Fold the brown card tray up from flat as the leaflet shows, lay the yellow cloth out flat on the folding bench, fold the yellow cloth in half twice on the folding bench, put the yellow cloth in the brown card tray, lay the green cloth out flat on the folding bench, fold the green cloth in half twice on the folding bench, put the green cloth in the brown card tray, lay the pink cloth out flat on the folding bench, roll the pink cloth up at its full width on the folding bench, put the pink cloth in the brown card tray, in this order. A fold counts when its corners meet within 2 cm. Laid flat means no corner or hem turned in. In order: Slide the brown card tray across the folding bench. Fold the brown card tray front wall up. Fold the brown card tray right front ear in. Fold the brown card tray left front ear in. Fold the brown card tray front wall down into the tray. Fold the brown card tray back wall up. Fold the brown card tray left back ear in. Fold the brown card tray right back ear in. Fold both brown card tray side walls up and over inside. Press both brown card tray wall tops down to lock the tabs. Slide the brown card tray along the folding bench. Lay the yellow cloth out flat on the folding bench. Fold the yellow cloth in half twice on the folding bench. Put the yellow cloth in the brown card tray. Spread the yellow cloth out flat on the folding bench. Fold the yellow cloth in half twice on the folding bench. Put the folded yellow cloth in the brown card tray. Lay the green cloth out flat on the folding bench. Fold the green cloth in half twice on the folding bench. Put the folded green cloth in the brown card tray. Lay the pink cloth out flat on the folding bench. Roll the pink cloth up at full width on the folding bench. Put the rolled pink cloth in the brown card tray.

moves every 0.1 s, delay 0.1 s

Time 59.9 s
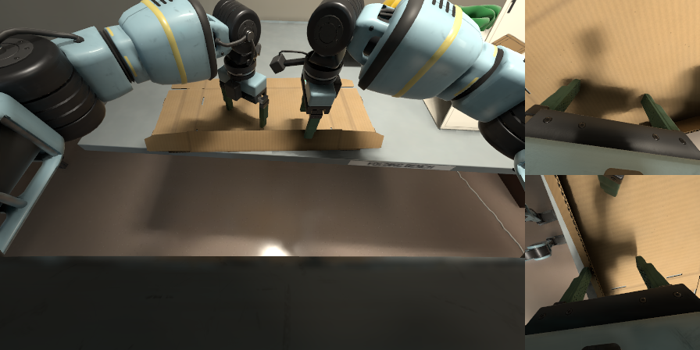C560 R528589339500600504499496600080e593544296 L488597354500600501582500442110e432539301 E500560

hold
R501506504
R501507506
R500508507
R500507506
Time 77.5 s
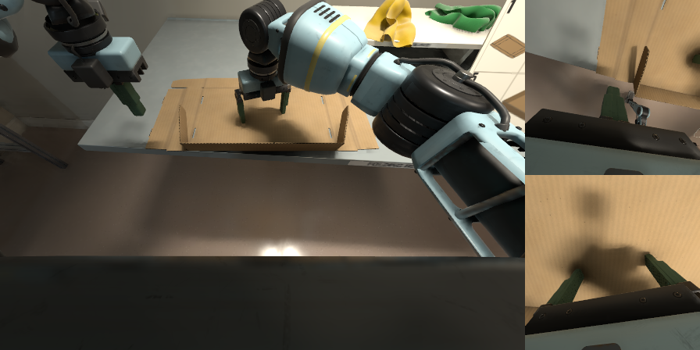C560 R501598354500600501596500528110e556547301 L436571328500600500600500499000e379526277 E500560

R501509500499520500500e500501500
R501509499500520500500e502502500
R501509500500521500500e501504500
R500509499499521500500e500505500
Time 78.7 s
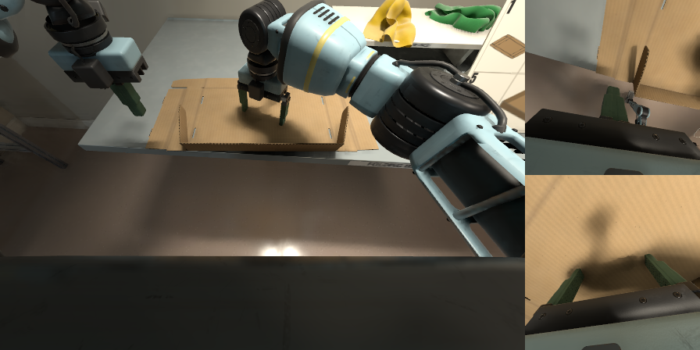C560 R501598354500600501587500450110e556547300 L436571328500600500600500499000e379526276 E500560

R500509499500521500500
R501509501500520500500
R499509499499520500500e501502500
R499508499500520500500 Le500497499
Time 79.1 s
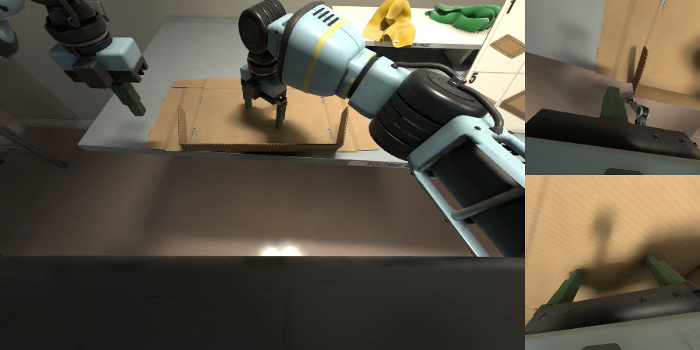C560 R500598354500600500570500429110e555548300 L435571328500600500600500499000e379526277 E500560

R501508500500519500500
R500509500500519500500
R499509499500519500500
R501509499500520500500
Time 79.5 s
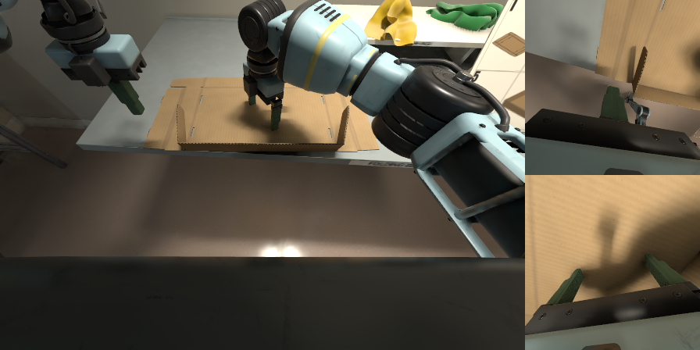C560 R501597354500600501549500413110e556547300 L435570328500600500600500499000e379525276 E500560

R500509499500520500500
R499509500500520500500
R499509500500520500500
R500509500500521500500
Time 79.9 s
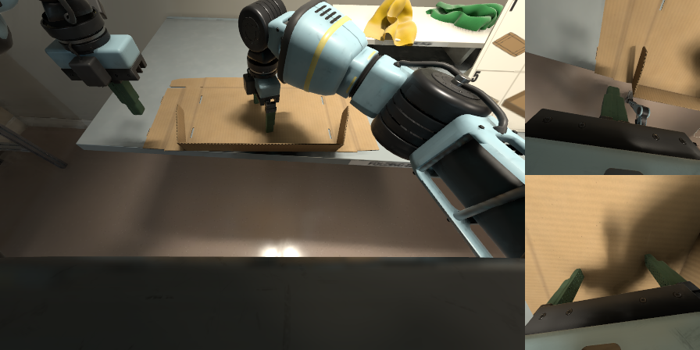C560 R501597354500600500525500403110e556548300 L436570328500600500600500499000e379525276 E500560

R500509500500521500500
R499509500500520500500
R500509500500516500500e501502499
R500509500500511500500
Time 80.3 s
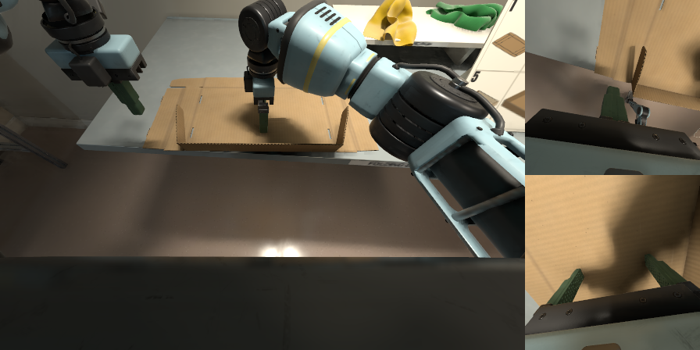C560 R501597354500600500499500400110e556549300 L436570328500600500600500499000e379525276 E500560

hold
R500509500500504500500
hold
hold
R500494500 L488498494
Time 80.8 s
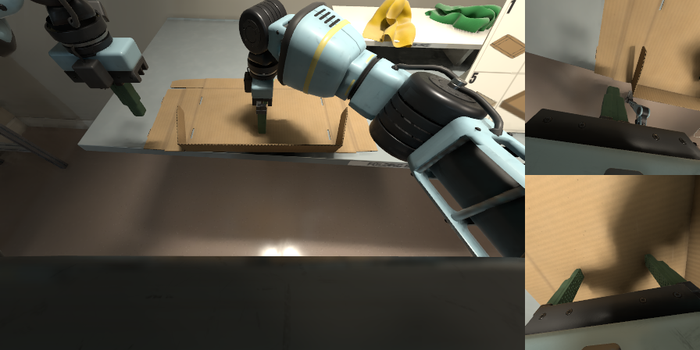C560 R501598354500600500494500400110e556549300 L436571328500600500600500499000e379525276 E500560

R499480498500503500485 L476495488
R494472489500500500500 L472494485
R490474478500497500477 L473495484
R489477475500496500500 L472496485
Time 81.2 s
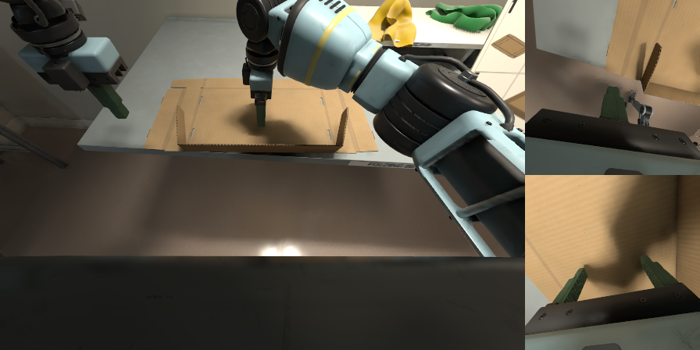C560 R500591351500600500494500400095e557546300 L427569323500600500600500499000e373526269 E500560

R490479475500496500491e506491501 L472495486
R489486472502497500500 L472495487
R489494468505499500491 L475495487
R489500468506500500500 L485497492
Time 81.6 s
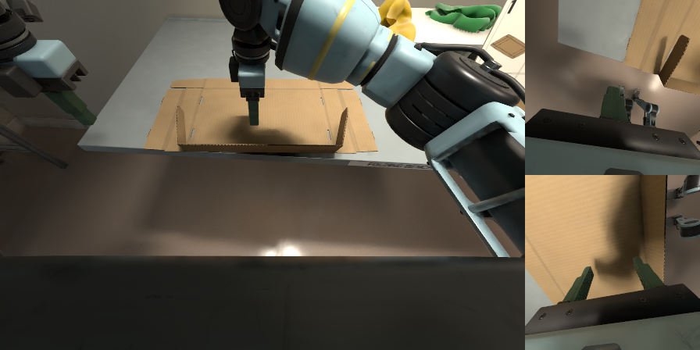C560 R495582340500600502499502400072e560544301 L415567317500600500600500499000e366527259 E500560

R489501470505501500492 L495499498
R490502473504501500500
R490501476504500499500e495511499
R491503480503500499500e486532495
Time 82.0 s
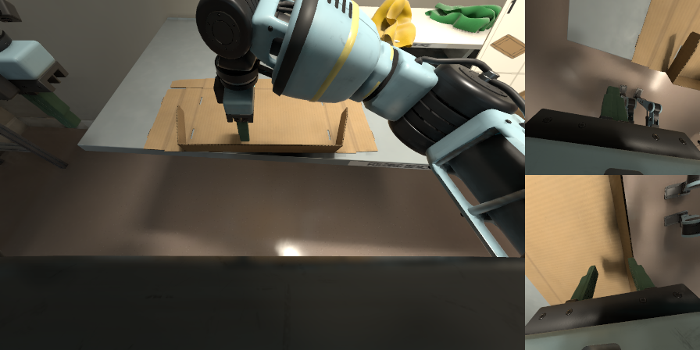C560 R490582326500599511498511401055e562547301 L411566315500600500600500499000e364528256 E500560

R495511490502500500500e491532495
R500521499
R501524503
R500522503
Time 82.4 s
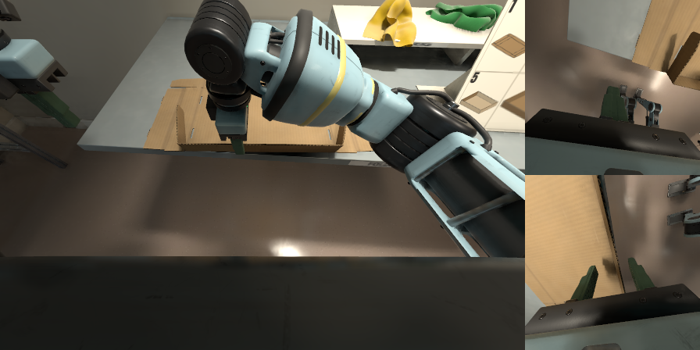C560 R488586321501599514498514401055e559557299 L411566315500600500600500499000e364528256 E500560

R499513502
hold
hold
hold
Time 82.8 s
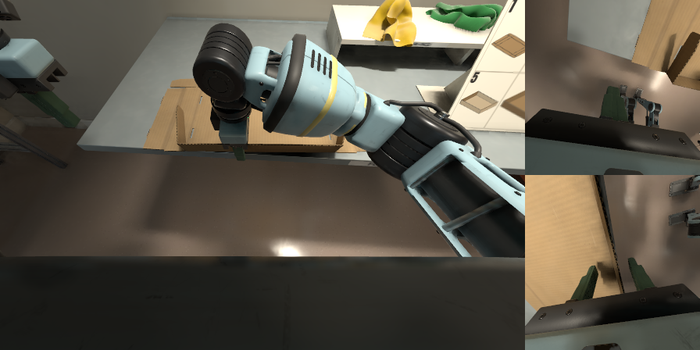C560 R488592322501599514499514401055e559560298 L411566315500600500600500499000e364528256 E500560

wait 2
L500500499
R500499499
hold
R500500500
hold
R500500500500500500460
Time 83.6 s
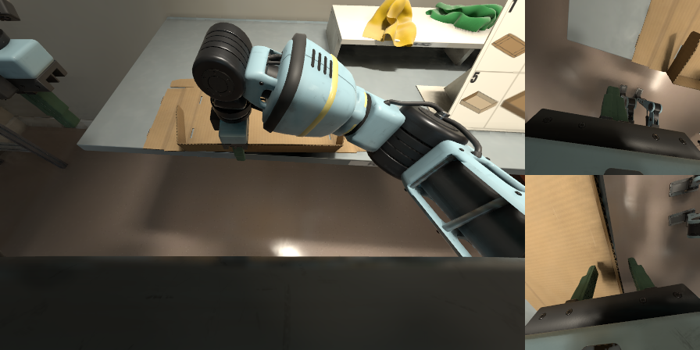C560 R488592322501599514499514401055e559560298 L411566315500600500600500499000e364528256 E500560

R500500500500500500460
R500500500500500500460
R500500500500500500466
hold
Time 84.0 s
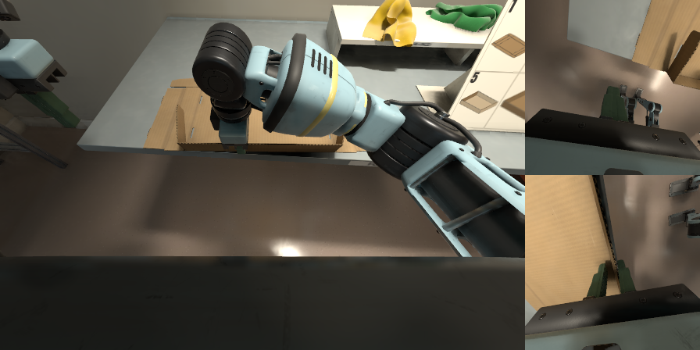C560 R488592322501599514499514401012e559560298 L411566315500600500600500499000e364528256 E500560

hold
hold
hold
R510501498499493500500
R519501496499486500500
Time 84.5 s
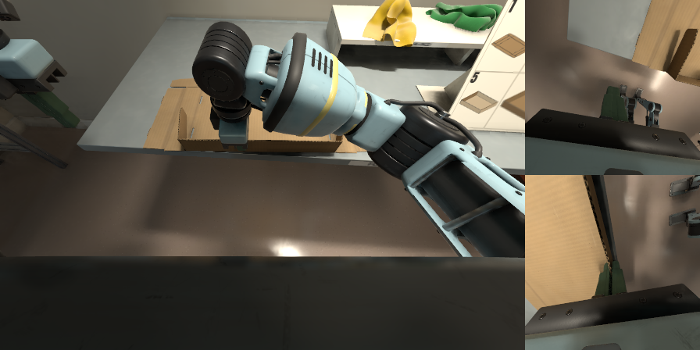C560 R488592322500599514500514401002e560560298 L411566315500600500600500499000e364528256 E500560

R522501496499483500500
R520501498499483500500
R520501500499483500500e525496499
R520501500499483500500e526490499
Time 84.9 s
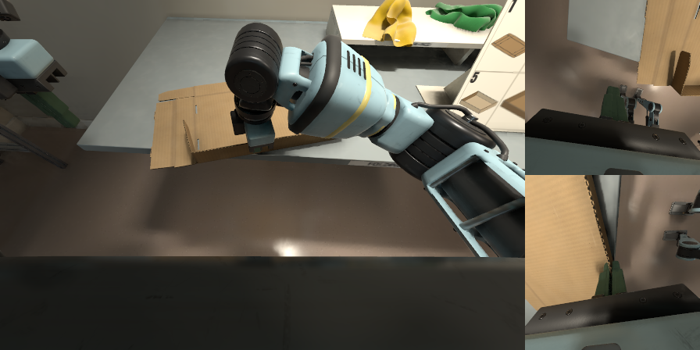C560 R497592320497599514525514404002e570561298 L411566315500600500600500499000e364528256 E500560

R520501501499483500500e526487499
R519500502499483499500e522490498
R519500504498483499500e519496497
R519501505498484499500e517498496
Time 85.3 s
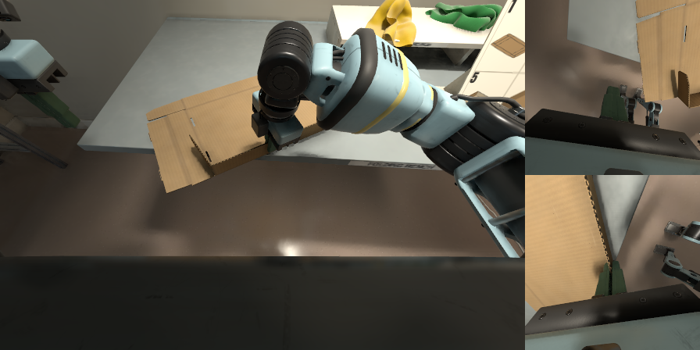C560 R506592321494599511549513414002e581556297 L411566315500600500600500499000e364528256 E500560

R519501506499484499500
R518501507499484499500
R518501508498484498500
R518501509498483498500
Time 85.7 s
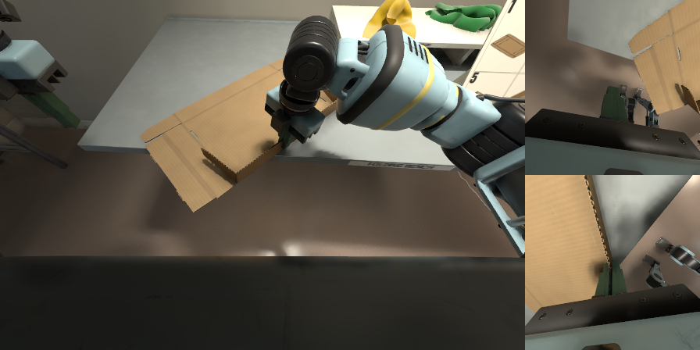C560 R514592324493599508569511428002e588556295 L411566315500600500600500499000e364528256 E500560

R517500511499483498500
R516500511499483498500 L500500500
R515500512499484498500
R513499512499485498500
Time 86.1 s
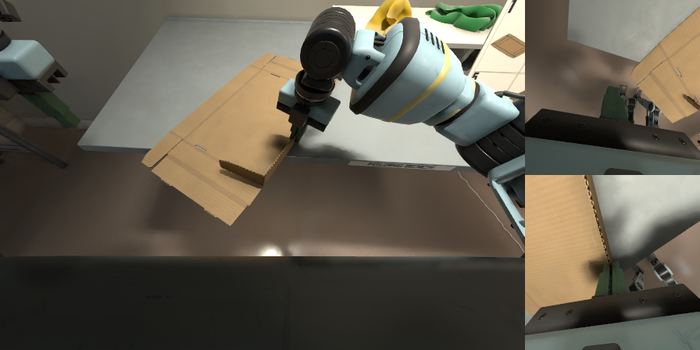C560 R522592329494600504585508449002e592554294 L411566315500600500600500499000e364528256 E500560

R508499508499491499500
R503500502500497499500
hold
hold
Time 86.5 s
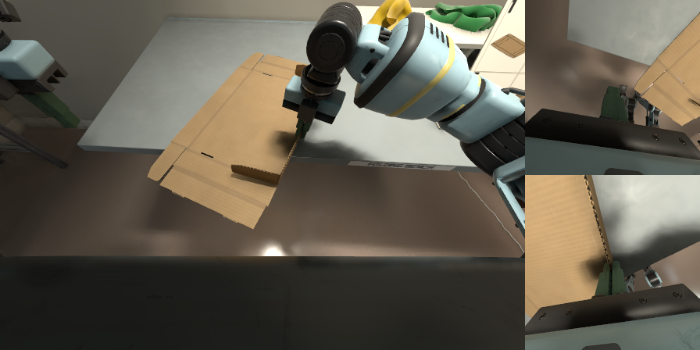C560 R525592331495600503591506459002e594553294 L411566315500600500600500499000e364528256 E500560

R505500507500493499500
R510500514499485498500
R512500516499483497500
R510500516500484497500
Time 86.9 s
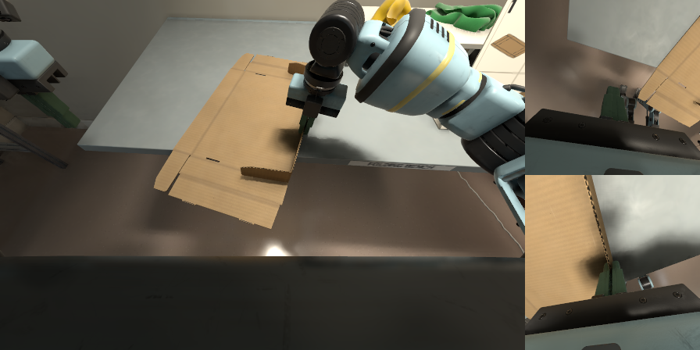C560 R527592335496600501596504472002e593553294 L411566315500600500600500499000e364528256 E500560

R509500517500484497500
R508500517500484496500e493490504
R506500518500483496500
R504500518500483496500
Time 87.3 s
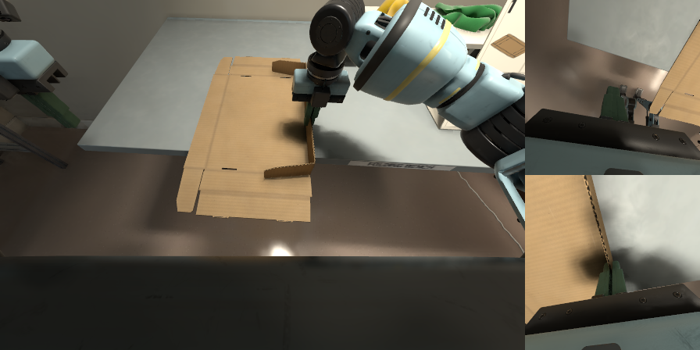C560 R531592343501600500600499497002e591550295 L411566315500600500600500499000e364528256 E500560

R504500518501484496500
R503501518501484496500
R503501518501483495500
R502500518502483494500
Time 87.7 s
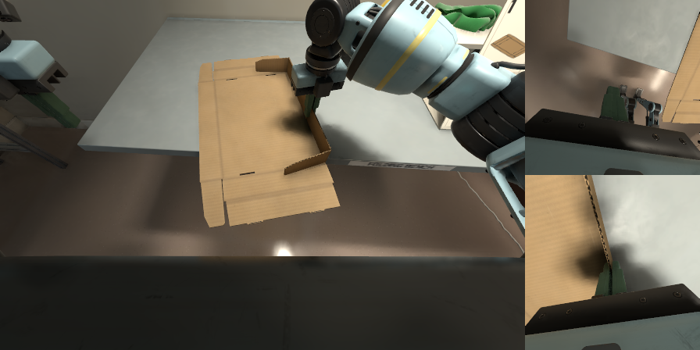C560 R532592351504600501597496522003e586547297 L411566315500600500600500499000e364528256 E500560

R500500518502483494500
R499501518503483494500
R497502518503482494500
R496501519504482493500 L503500502500500500519
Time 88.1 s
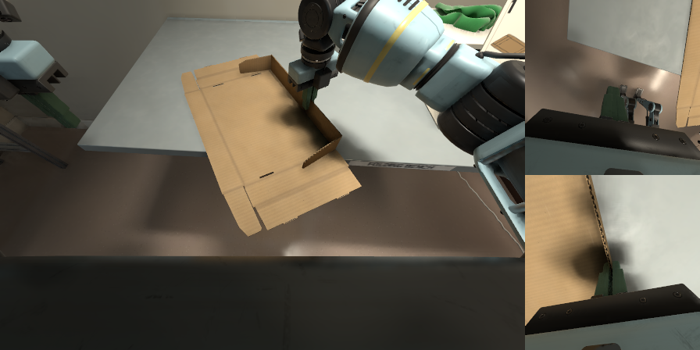C560 R532592359508600504589491545004e580545299 L411566315500600500600500499000e364528256 E500560

R495502518505482493500 L516503511500504500500
R494502517505482494500 L530505521500508500532
R494502517505483495500 L536506525500509500500
R493502517506482495500 L537507525500509500522e525494532
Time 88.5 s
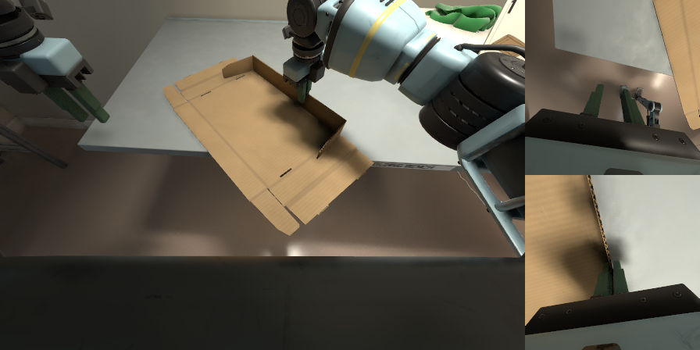C560 R529592366512599510573484566006e572543300 L420568321500600500600500491037e368527263 E500560

R491502517507482494500 L535506525500509500500
R489502517507482495500 L534505525501509500522
R489502516507482496500 L535506524501509500500
R488503515508482496500e495498500 L536507524500509500522
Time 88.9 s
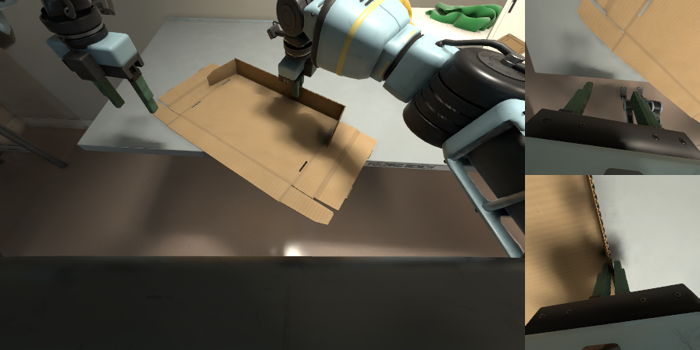C560 R525592373513597519553477581008e565542301 L436570332500600500597500478072e380526277 E500560

R487503514509482496500 L536507525500508500500
R485503513509481497500 L534508525501508500511
R484504512509481498500 L532509521501508499500
R484504511509481498500 L530511517500508499506
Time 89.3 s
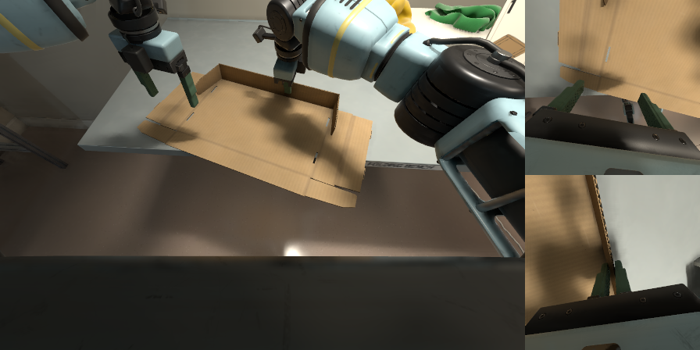C560 R519592378511595530530468590011e561541301 L451574343500600500594500465097e394526288 E500560

R483504510509481499500 L528512516500508500500
R484504509509482500500 L528513517501508500507
R490504506507488500500 L528513517501507500500
L526513515500507500500
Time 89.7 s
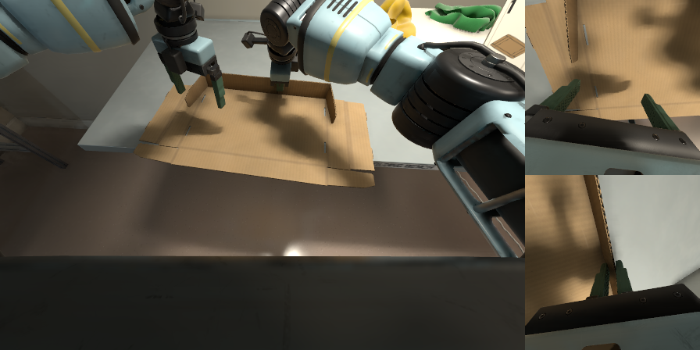C560 R513592381505592539508460591014e561542301 L464579350500600500589500454110e407529295 E500560

L516518509
L505525503
L499528501501500500500e497510500
L499528500
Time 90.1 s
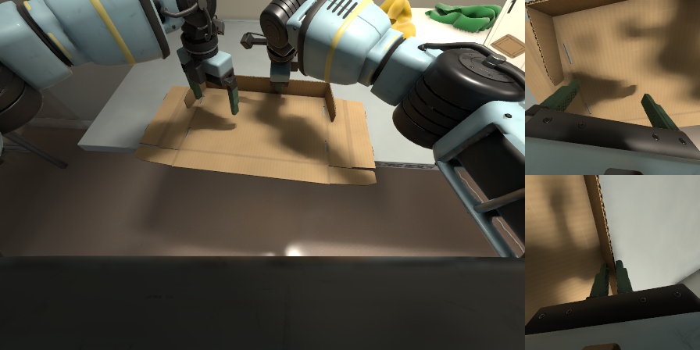C560 R513592381504592540507460591014e561542301 L470588353500600500586500450110e416533298 E500560

L500522500
L500516500
L500514500
L500512501
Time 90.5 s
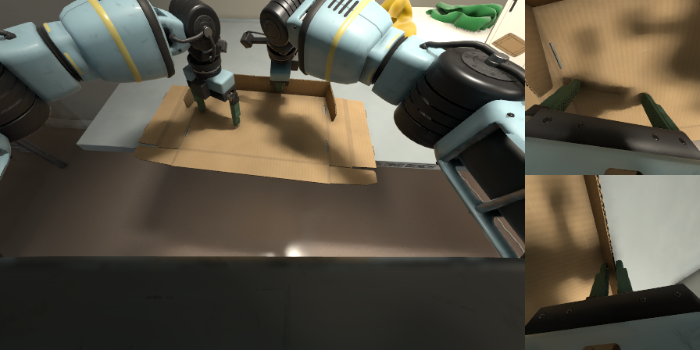C560 R513591381504592540507460591014e562542301 L470596352500600500586500449110e415537298 E500560

L500508501
hold
hold
R499503504502498501516
R499501505502498501540
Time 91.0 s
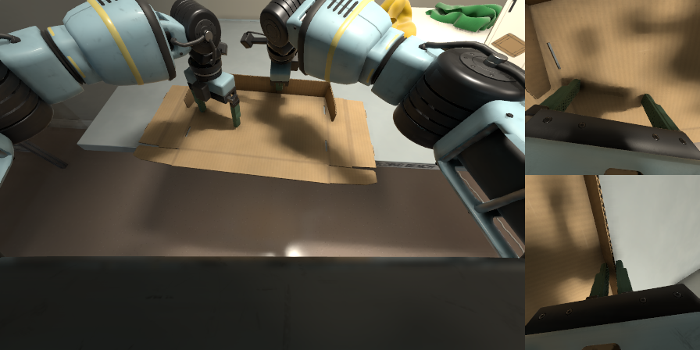C560 R513591381504591540507460591014e561542301 L470597353500600500586500449110e415538298 E500560

R500498507503499501540
R500494506502499501532
R500487503e502490500
R499481499
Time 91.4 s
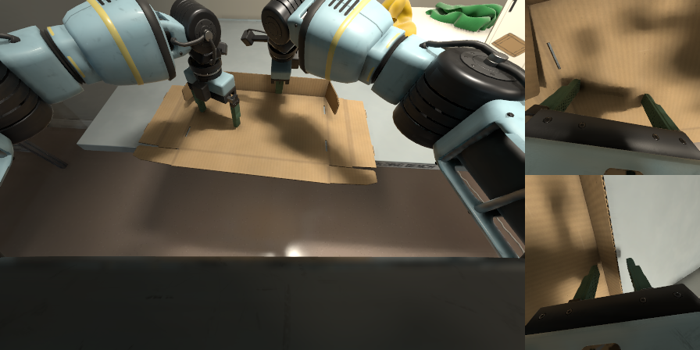C560 R513590383503591542506458591056e561542301 L470597353500600500586500449110e415538298 E500560

R499477498
R499480498
R499488500
hold
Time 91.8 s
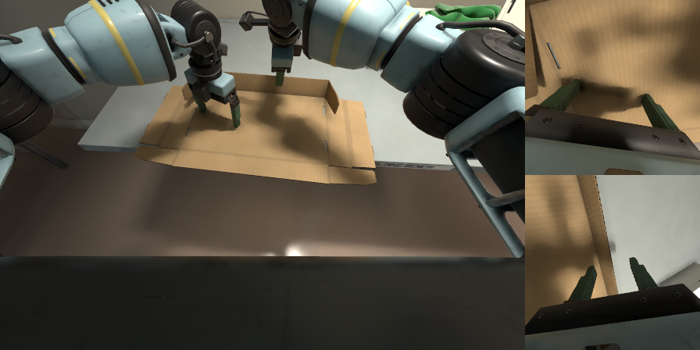C560 R513581382503591542506458590060e562537301 L470598353500600500586500449110e415538299 E500560

R500501501
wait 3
R500502502
hold
R500502502
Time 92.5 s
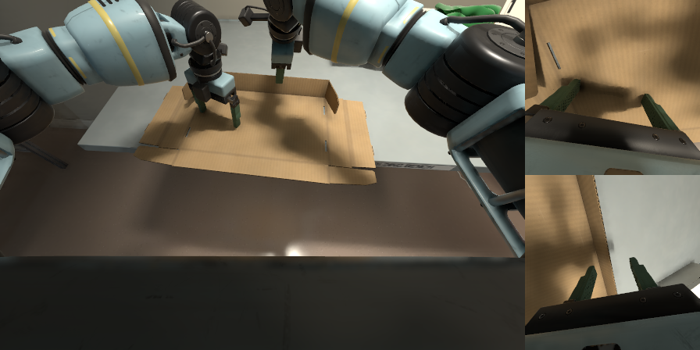C560 R513580382503591542506458590060e562537301 L470598353500600500586500449110e415538298 E500560

hold
hold
hold
R500499483495500504495
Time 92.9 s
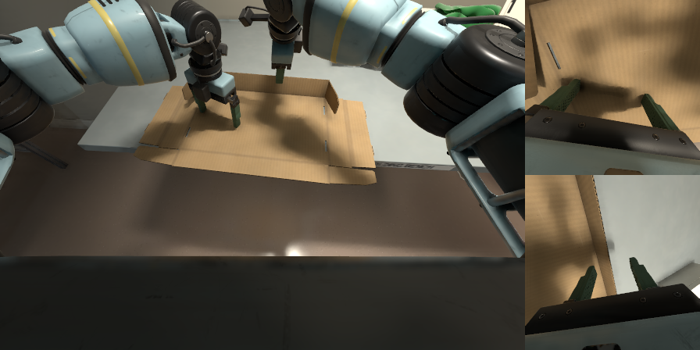C560 R513580382503591542506458590060e562537301 L470598353500600500586500449110e415538298 E500560

R500496466491500509491
R502495461490499511500e539502497
R501496461489499511494e534503496
R501495459489499511500e533506494
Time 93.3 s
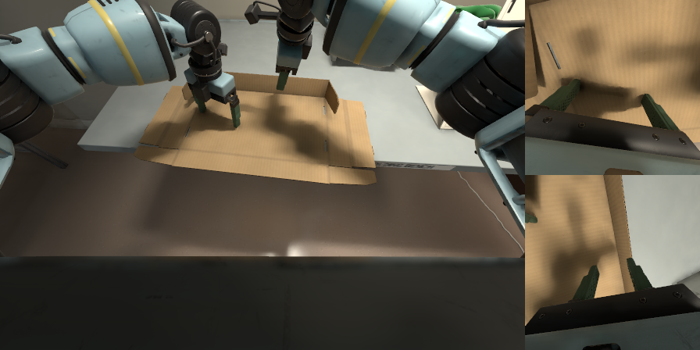C560 R513578368490595531510470595045e573537301 L469597353500600500586500449110e415538298 E500560

R502495458489499511495e532508493
R502494460489500511500e530508492
R501496461490500511500e527510492
R498503462497499506500e524510491
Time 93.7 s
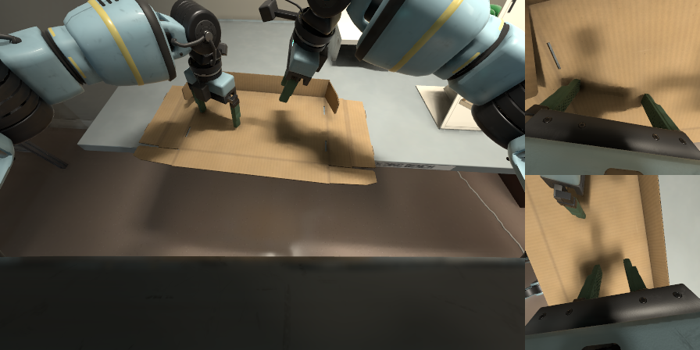C560 R513575350474595517513486598040e587540298 L469597353500600500586500449110e415538298 E500560

R495511463504499501495e520509492
R494514463507500500500e517508493
R495514464507500499500
R495512464508500499500
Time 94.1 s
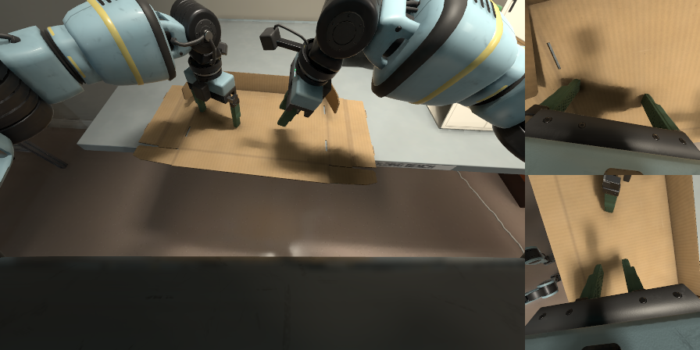C560 R512579332472593522513481597035e597544294 L470597353500600500586500449110e415537298 E500560

R494512463508500499495
R494513463508500499500
R494514466508499499500
R495515472510499498500
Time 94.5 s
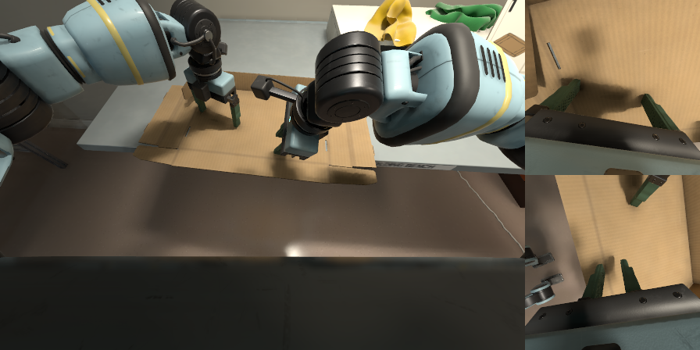C560 R509585316473590535513468594030e600547292 L470597353500600500586500449110e415538298 E500560

R497516477511500498500
R498517479512500498500
R499518480513500498500
R498519480513500498500e485513503
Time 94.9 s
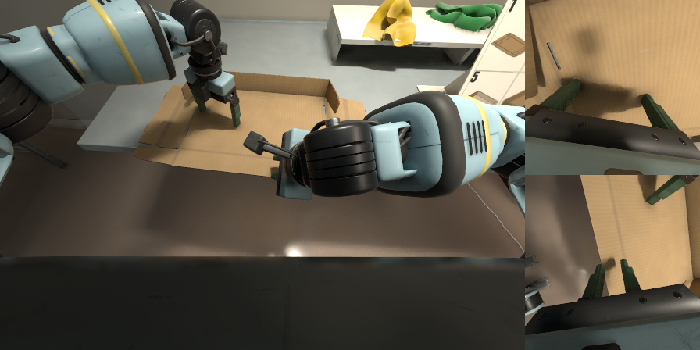C560 R508592305476583551511451586030e597552293 L470597353500600500586500449110e415538298 E500560

R498517481513500498500e482513504
R498512489513500498500
R498508497513500498500
R498505501513500498500
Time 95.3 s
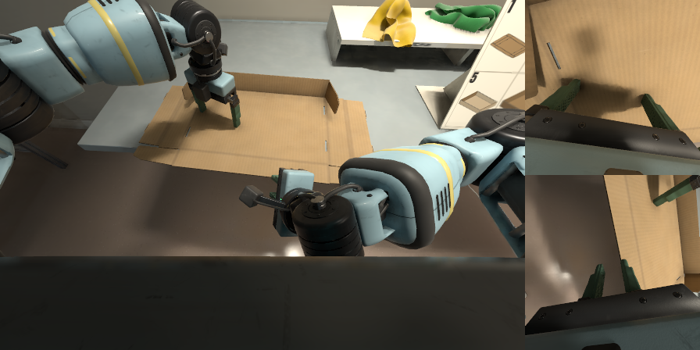C560 R507598298478571567510434574030e590558295 L470597353500600500586500449110e415538299 E500560

R498504502513500498500
R498504502514500498500
R498504502514500499500
R498504502513500499500
